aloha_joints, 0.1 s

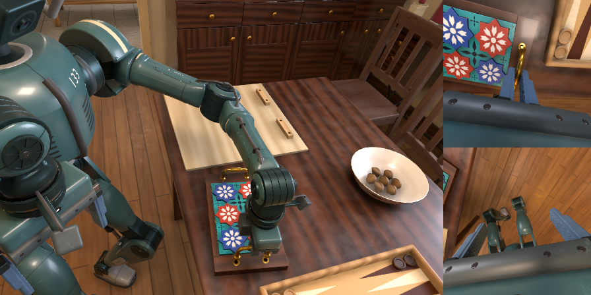R joints 114 55 -78 125 -60 107 -94, 310 -201 290, 0 0 -100, -18 -98 0, 110. L joints 78 10 -75 66 74 -97 83, 544 34 85, 0 1 -100, 48 -88 -1, 10. Torso joints 305. Base. Camera 563 -332 701, -23 70 -68, 92 38 8
[1.369, 0.173, -1.315, 1.157, 1.297, -1.694, 1.445, 0.09, 1.989, 0.968, -1.362, 2.187, -1.040, 1.862, -1.636, 1.00, 0.305, 0.000, 0.000, 0.000]

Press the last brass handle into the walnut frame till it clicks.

[1.363, 0.169, -1.317, 1.149, 1.292, -1.687, 1.442, 0.00, 1.989, 0.969, -1.362, 2.187, -1.040, 1.861, -1.636, 1.00, 0.305, 0.000, 0.000, 0.000]
